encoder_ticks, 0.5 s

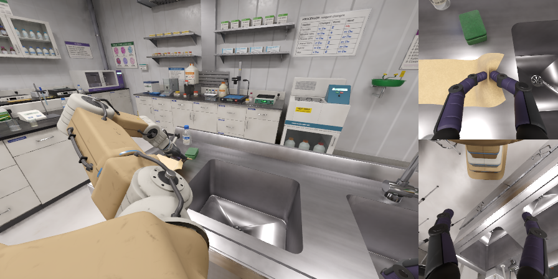R joints 164 -16 -121 81 -27 74 124, 281 39 305, 0 0 -100, 0 100 0, 126, tips 0 -74 146, 0 74 147. L joints 61 128 -95 93 -22 6 -160, 137 801 75, 44 42 -79, 69 -72 0, 3, tips 0 11 145, 0 -9 145. Torso joints 465. Camera 51 91 517, 29 86 -42, 95 -32 0
3910,1863,666,2973,1745,2889,3458,126,0,-74,146,0,74,147,2740,3508,968,3109,1798,2114,227,3,0,11,145,0,-9,145,465

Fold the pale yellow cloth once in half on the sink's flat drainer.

3908,1862,666,2975,1745,2886,3458,126,0,-74,146,0,74,147,2650,3517,874,2956,2011,2275,263,0,0,9,144,0,-6,144,466
